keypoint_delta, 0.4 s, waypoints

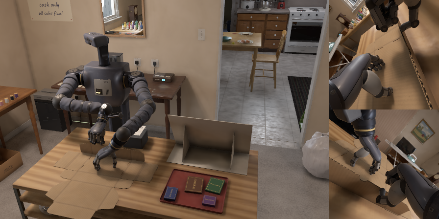R -381 872 1365, -8 94 -32, -26 -33 -91, 3, tips 19 25 104, 20 42 63, 6 44 74, -10 41 66, -21 39 59. L -327 928 1270, -1 100 -2, 100 1 0, 66, tips 13 -7 124, 20 -90 125, 4 -84 125, -12 -86 122, -27 -88 109. Base. Camera 945, -1 43 90, 100 3 0

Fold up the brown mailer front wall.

R463540441505507534502510522t497494502i500500500m500499500r500499500l500500500 L502529496488499504518500506t503493500i501505501m500499501r500500500l500500500 B500500499
